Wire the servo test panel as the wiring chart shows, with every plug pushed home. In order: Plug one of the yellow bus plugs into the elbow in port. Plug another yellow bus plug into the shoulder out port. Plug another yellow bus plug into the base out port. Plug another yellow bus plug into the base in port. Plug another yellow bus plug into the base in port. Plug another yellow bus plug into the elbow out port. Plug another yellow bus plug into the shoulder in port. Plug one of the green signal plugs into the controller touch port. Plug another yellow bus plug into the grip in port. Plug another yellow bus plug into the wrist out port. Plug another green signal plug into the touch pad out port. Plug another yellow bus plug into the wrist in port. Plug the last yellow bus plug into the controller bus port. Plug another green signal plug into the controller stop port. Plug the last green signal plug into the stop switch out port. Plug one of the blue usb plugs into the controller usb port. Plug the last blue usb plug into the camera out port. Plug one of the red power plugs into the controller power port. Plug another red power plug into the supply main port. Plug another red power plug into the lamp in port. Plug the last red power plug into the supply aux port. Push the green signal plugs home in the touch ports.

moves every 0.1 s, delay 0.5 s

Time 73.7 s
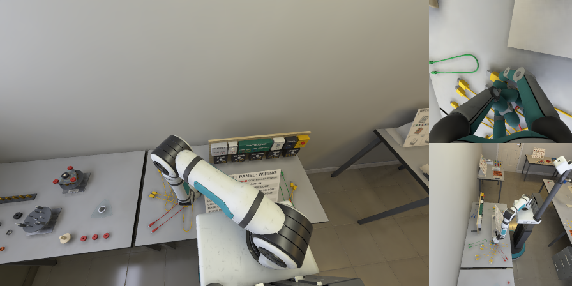C553 R473762354504588548437539433020t500532589i511493644m499492625r489509645l516505606e475605321

R504456513493494495500
R501452516494495498500
R505451518496498501500
R514452519497501503500
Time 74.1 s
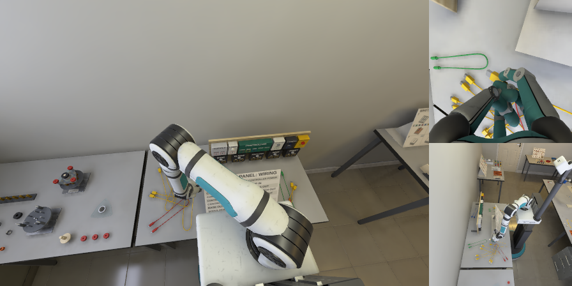C553 R474749355510590542448540425020t500532590i511493644m499492625r489509645l516505605e478593321

R527456516496504504500
R538462513494505505500
R545472513495505505500
R548481514496505505500
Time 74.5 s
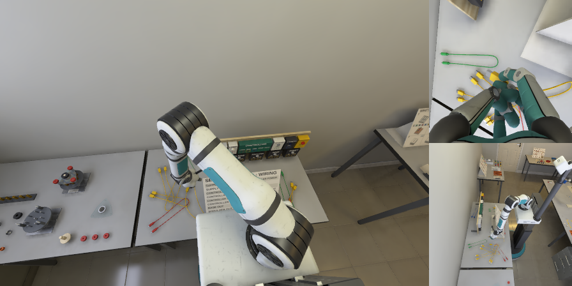C553 R475729361512594533457535417020t500532589i511493644m499492625r489509645l516505606e487575322

R547490514496504506500
R545495513498502506500
R540499513500501505500
R535501513501501504500
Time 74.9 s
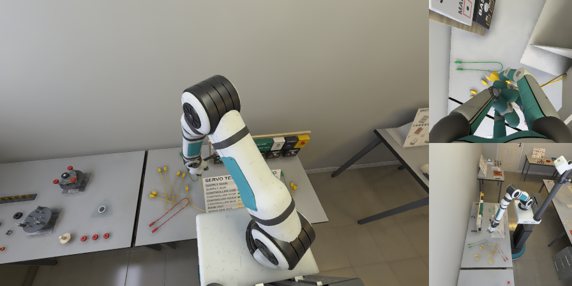C553 R487712368507596526450526418021t500532589i511493644m499492625r489509645l516505605e504558322

R531504513501501504500
R528505512501500503500
R521504509501500502500
R515504506502500502500
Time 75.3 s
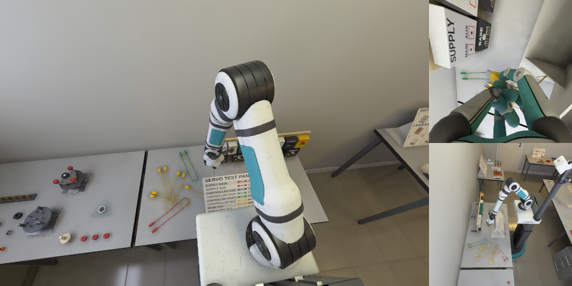C553 R506708374499598522444518419020t500532589i511493644m499492625r489509645l516505606e520552326

R512503505
R511503504502500501500
R515507505503500501500
R523512508505499501500
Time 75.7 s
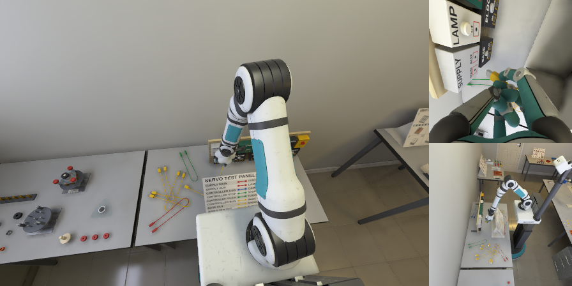C553 R519710380494597523442516420021t500532589i511493644m499492625r489509645l516505605e530553331

R529518511506498502500
R533525514507497501500
R532530513508496500500
R528534509510495499500
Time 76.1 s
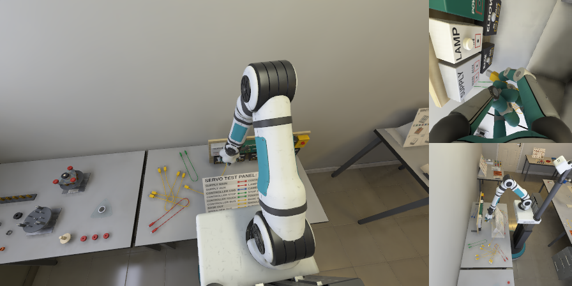C553 R524712382492597524442515420020t500532589i511493644m499492625r489509645l516505605e535555334

R521536506510495498500
R513535504509497497500
R506530502507498497500
R502523500504499498500
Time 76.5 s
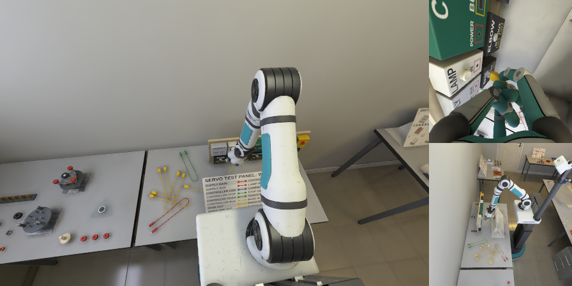C553 R535722388489594532444521420021t500532589i511493644m499492625r489509645l516505605e543562341

R500514499
hold
R500500499
hold
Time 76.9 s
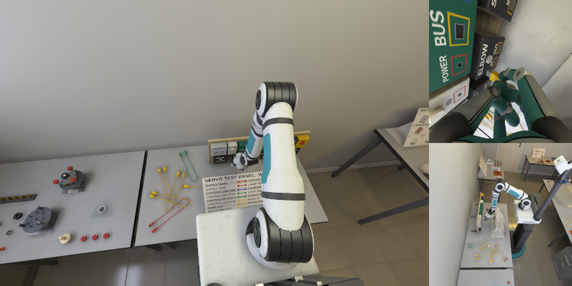C553 R543737391489589543450533420021t500532590i511493644m499492625r489509645l516505605e549578351

hold
hold
hold
hold
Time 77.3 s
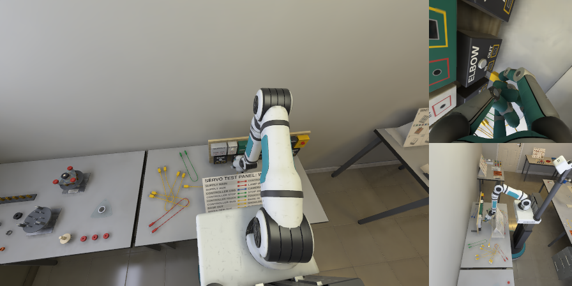C553 R543743391490589545451535420020t500532589i511493644m499492625r489509645l516505605e550585354

hold
hold
R500500498
hold
hold
R500499499
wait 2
R501502500
R500506501
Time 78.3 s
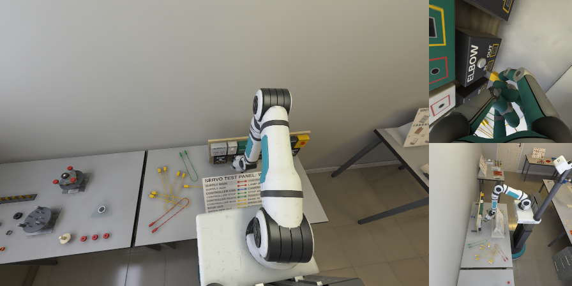C553 R543743391490589545451535420021t500532589i511493644m499492625r489509645l516505605e549586354

R500509502
R500510503
R500510503
R500508502
R500506501
R500504501
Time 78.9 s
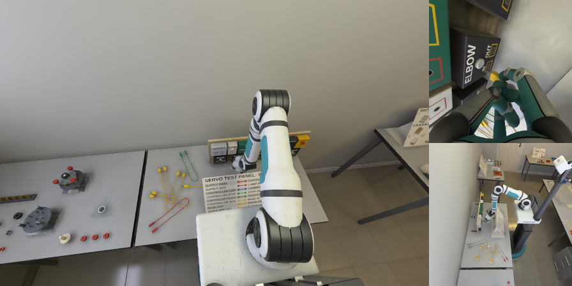C553 R543745391490589545451535420020t500532588i511493644m499492625r489509645l516505605e549587355

R500501502
R501499502
R501499501
R500499502
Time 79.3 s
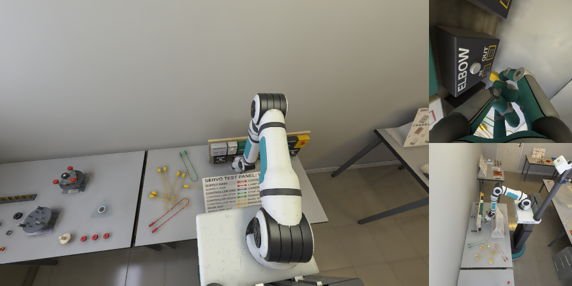C553 R543749392490589545451535420021t500532589i511493644m499492625r489509645l516505605e549592356

R500499502
R500499502
R500499502
R500499502
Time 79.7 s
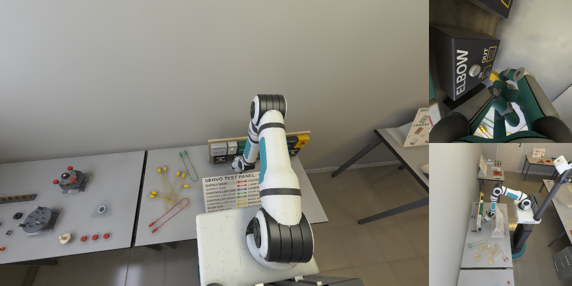C553 R543750394490589545451535420020t500532589i511493644m499492625r489509645l516505605e549593356

R500499503
R500498503
hold
R500499502
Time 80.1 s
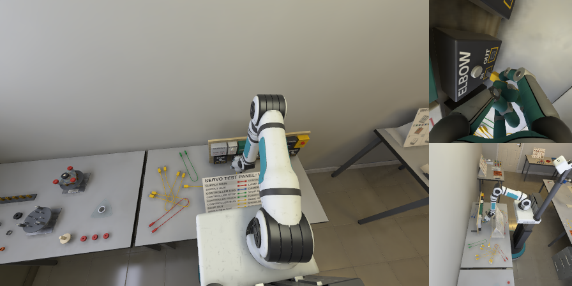C553 R542750395490589545451535420021t500532589i511493644m499492625r490509645l516505605e549593356

hold
hold
hold
R500500503
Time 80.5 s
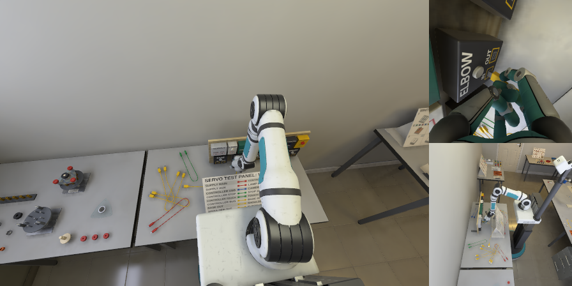C553 R542750395490589545451535420021t500532590i512494644m499492625r490510645l516505605e549593357

R500501503
R500500504
hold
R500498505
R500498504
R500498505
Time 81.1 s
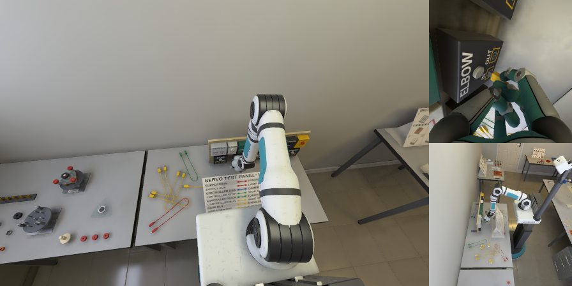C553 R542750396490589545451535420021t500532589i512495644m499492625r490511645l516505605e548593357

R500498506
R500498506
R500498507
R500499508
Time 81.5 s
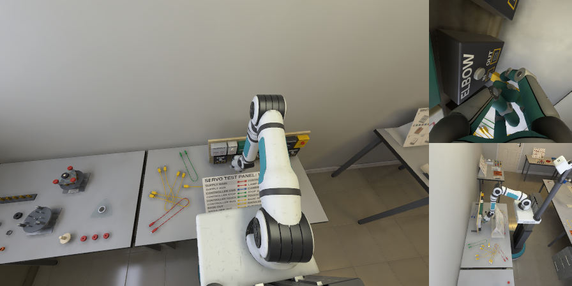C553 R542750396490589545451535420021t500532589i512495644m499492625r491511645l516505605e548593357

R499499508
R499498509
hold
R500499509
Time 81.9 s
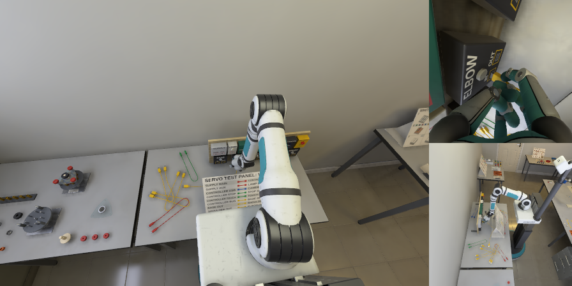C553 R542750397490589545451535420021t500532589i513496644m499492625r492512645l516505605e548593357

hold
hold
hold
hold
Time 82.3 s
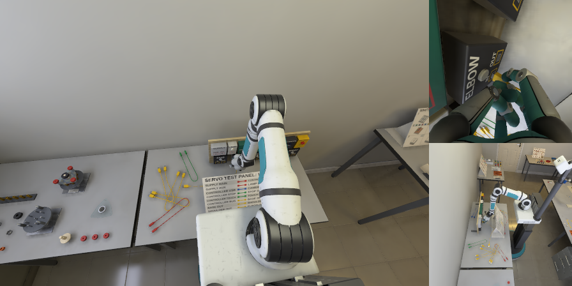C553 R542749398490589544451534420022t500532590i514498645m499492625r493514645l516505605e548593357

R499498508
R499498509
R500498509
R501499510
R500499510
R499499507
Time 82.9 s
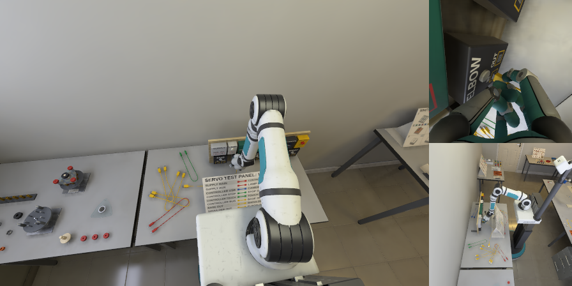C553 R542749399490589544451534420022t500532589i515498645m499492625r493514645l516505605e548593357

hold
hold
R500499507
hold
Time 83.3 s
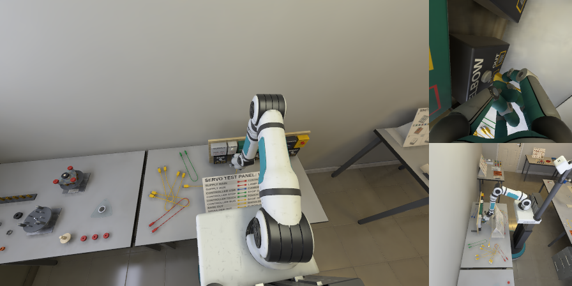C553 R542749400490589544451535420022t500532589i514498644m499492625r493514645l516505605e548593357

hold
hold
hold
R500499502
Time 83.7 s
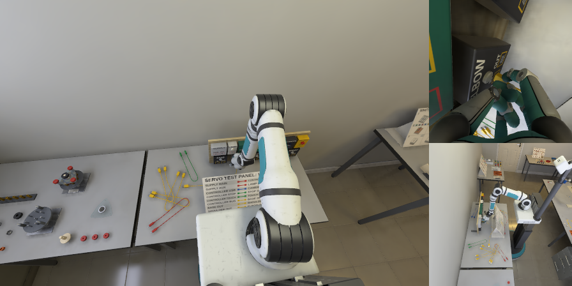C553 R542749400490589544451534420022t500532589i515498644m499492625r493514645l516505605e548593357

R501499498
R501499495
R501499494
R501499495
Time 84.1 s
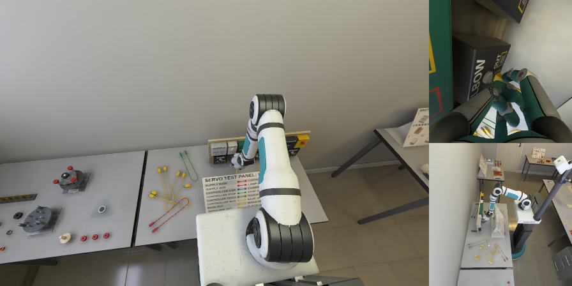C553 R542749400490589544451534420022t500532589i515498644m499492625r493514645l516505605e548593357

hold
hold
hold
hold
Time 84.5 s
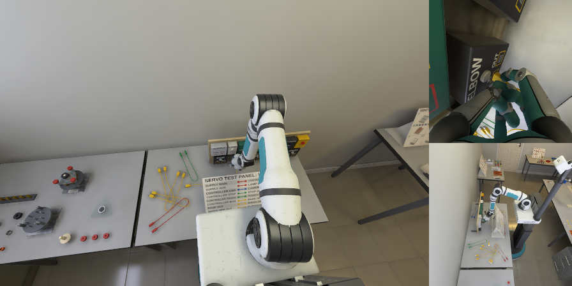C553 R542749398490589545451535420021t500532588i513495644m499492625r491512645l516505605e548593356

Ri510497499r494508499
Ri510497500r494508500
Ri510497499r494509499
Ri508498501r496507501
Ri502501502r501501502
Ri499502503r503499502
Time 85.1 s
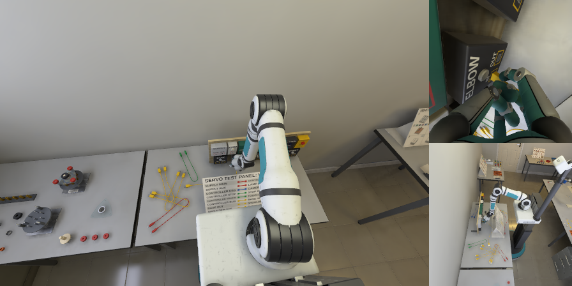C553 R542749397490589545451535420021t500532589i512494644m499492625r490510645l516505605e548593356

Ri497503502r504497502
Ri497502501
hold
hold
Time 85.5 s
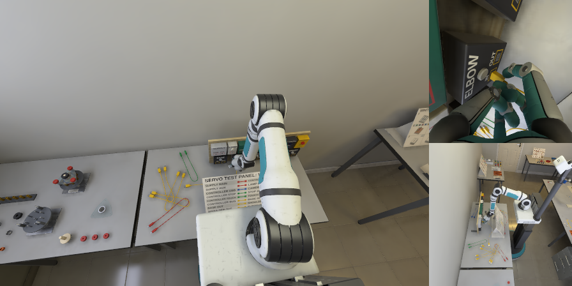C553 R542749397490589545451535420027t500532589i521491643m499492625r484518644l516505605e548593356

R501490496501500500500r501500500
R500479493501499501500
R491471489500496502500
R479469484499492502500
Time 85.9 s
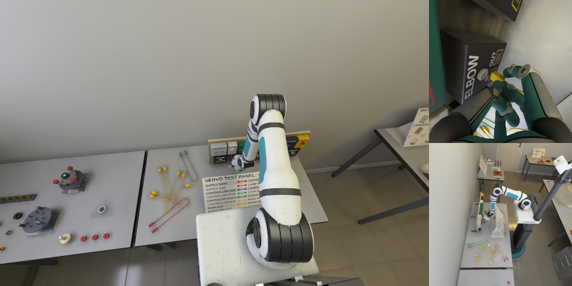C553 R542749397490589545451535420026t500532589i521493646m499492625r487517647l516505605e548593356

R465476480496488502500
R454488478494485502500
R449497477494483502500
R449501478494482501500
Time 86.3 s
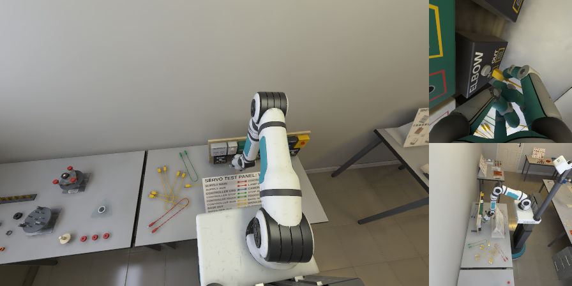C553 R542745395489588546451536420025t500532588i520493646m499492625r488517647l516505605e549588355

R449502479495479500500
R450502480497476500500
R452503480499474499500
R454504481500471499500
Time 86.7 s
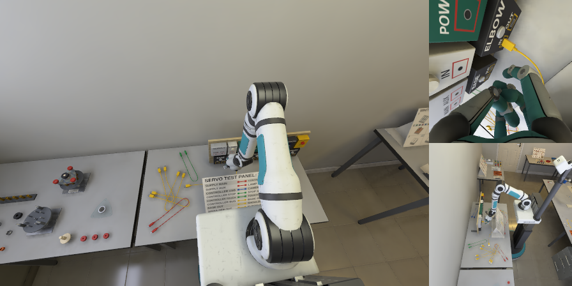C553 R527735388480590539464530412025t500532589i520493646m499492625r488517647l516505605e541578351

R458506483502469500500
R462507485503468501500
R466509487504466503500
R470512488504466504500
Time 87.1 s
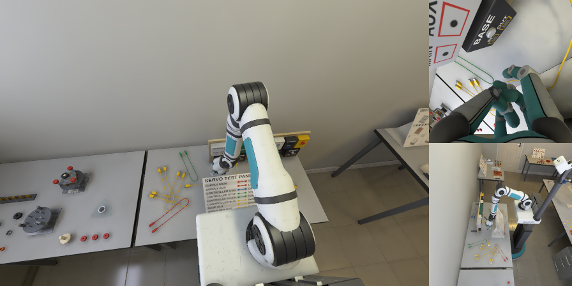C553 R505736378470592525494524403025t500532588i520493646m499492625r488517647l516505605e527577348

R476514491505468505500
R482516493505472505500
R489517496503478504500
R495516498502484503500
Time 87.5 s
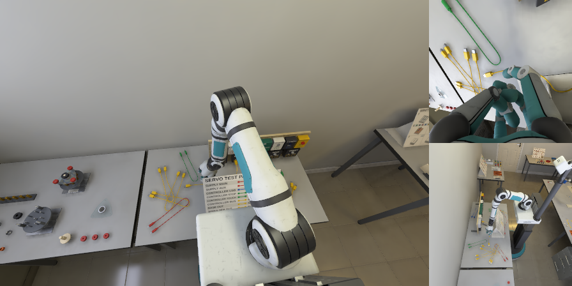C553 R485739371463592512537526411025t500532589i520493646m499492625r488517647l516505605e516581346

R499509499
R500502499501498501500
hold
R501499499500500500500
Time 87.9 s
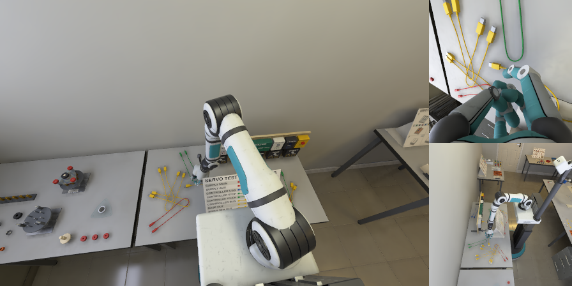C553 R474745366455590499572535440025t500532588i520493646m499492625r488517647l516505605e511589348

hold
hold
R494504498500499500500
R487511496500497500500
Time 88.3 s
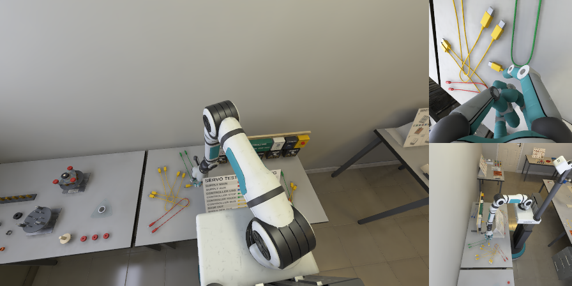C553 R472750366454588494579538452025t500532589i520493646m499492625r488517647l516505605e511595349

R483519494500497500500
R484523494500497500500
R491521496
R497515498
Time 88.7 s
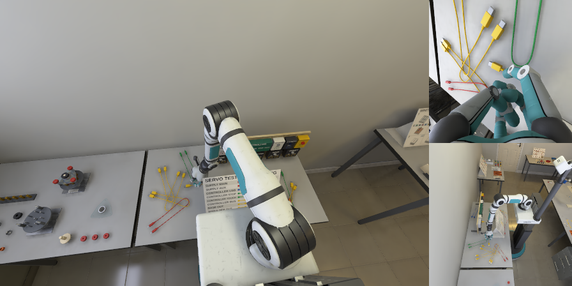C553 R472750366454588493579538452025t500532589i520493646m499491625r488517647l516505605e511595349

R500507499
R501502500
hold
hold
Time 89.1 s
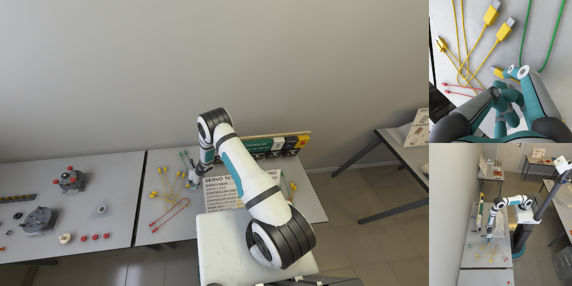C553 R465758364455589491582537456025t500532589i520493646m499492625r488517647l516505605e506603348

R501498499
hold
hold
hold
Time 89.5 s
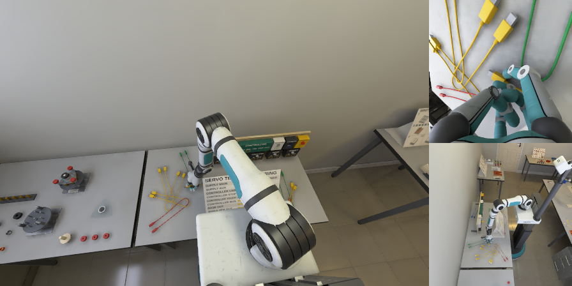C553 R464762364454589491582537456025t500532589i520493646m499491625r488517647l516505605e505608348

Ri487504497r508488496
Ri484505493r510486492
Ri484506492r511486491
Ri482508488r513485487
Ri482509487
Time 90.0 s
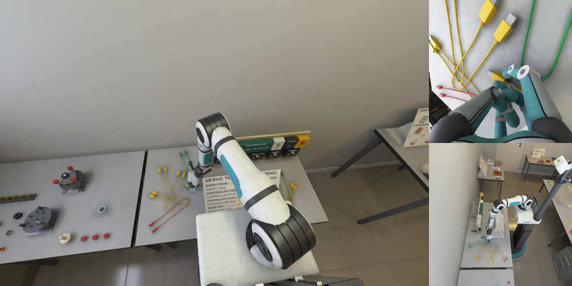C553 R464762364454589491582538456025t500532589i520493646m499492625r488516647l516505605e505608348

hold
Rr515488488
Ri484510489
hold
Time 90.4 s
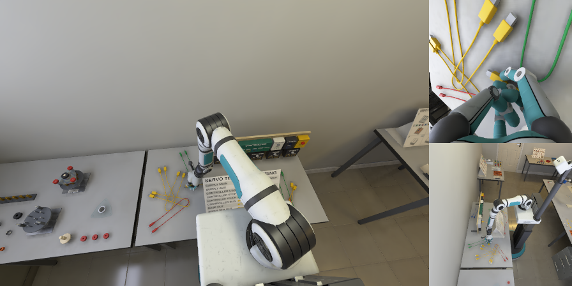C553 R464762364454589491582538456020t500532589i513493645m499491625r490510645l516505605e505608348

hold
R501489499500501500500
R502478499499504500500
R508468501498512499500
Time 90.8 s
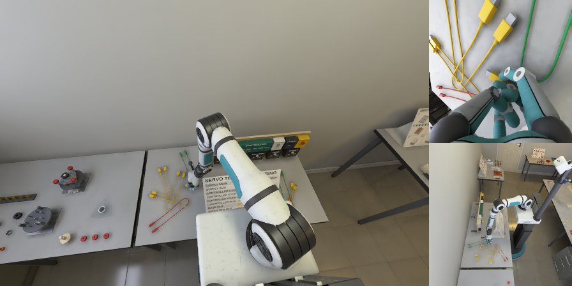C553 R464762364454589491582538456020t500532588i512493644m499492625r490509644l516505605e505608348

R515462502496519499500
R523461505495524499500
R531464507495527498500
R538470509495529498500
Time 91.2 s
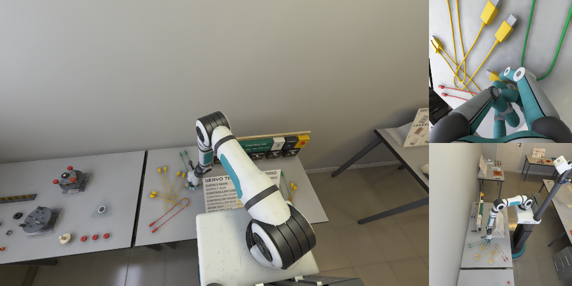C553 R464759364454589492581537455020t500532589i512493645m499492625r490509644l517505605e505606348

R542477511495529499500
R546484513495527499500
R549488514496525498500
R551489515498523497500
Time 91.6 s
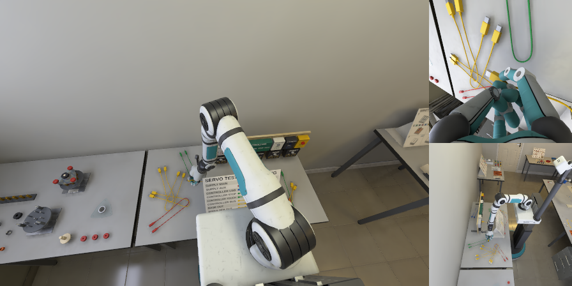C553 R472744366455589500564533430020t500532588i512493645m499492625r490509644l516505605e509590347

R552489515499521497500
R553491514500518497500
R554494513500516496500
R555497511500515496500
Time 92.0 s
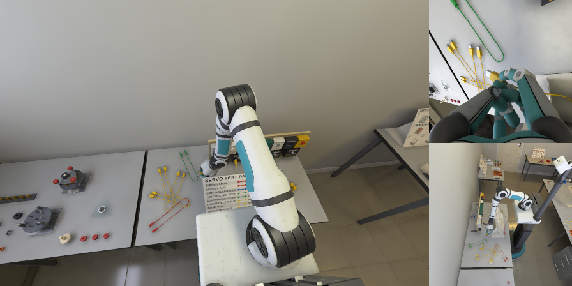C553 R491735372459591512529526408020t500532589i512493645m499492625r490509644l517505605e521578347

R555499511500514497500
R555500512501514497500
R555500513502513497500
R555500513502512497500
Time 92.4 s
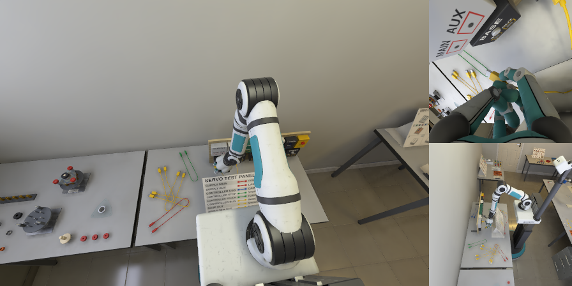C553 R513731379468592522501524403020t500532588i512493645m499492625r490509644l516505605e534573347

R555500513503512496500
R554501513503512496500
R554503512503511497500
R554506513504511497500
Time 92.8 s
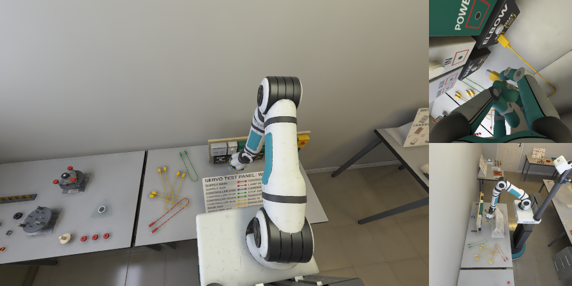C553 R537731384478593528481524405020t500532589i512493645m499492625r490509644l517505605e549572348

R551511514505511497500
R540521511505509499500
R527528508504507500500
R513527504503504500500
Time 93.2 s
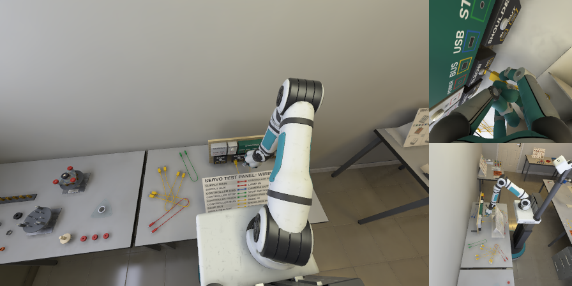C553 R561732391487593535466529411020t500532589i512493645m499491625r490509644l516505605e563573347

R503522501
R500512499
hold
hold
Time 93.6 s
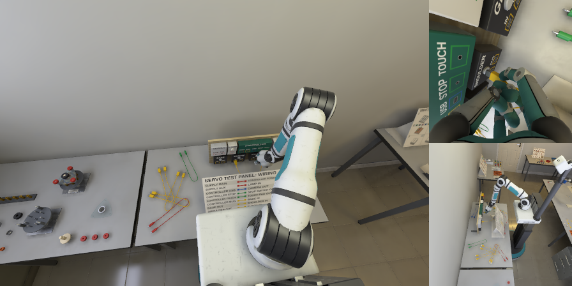C553 R581739396494591542454535418020t500532589i512493645m499492625r490509644l517505605e575581347

R499499499
hold
hold
hold
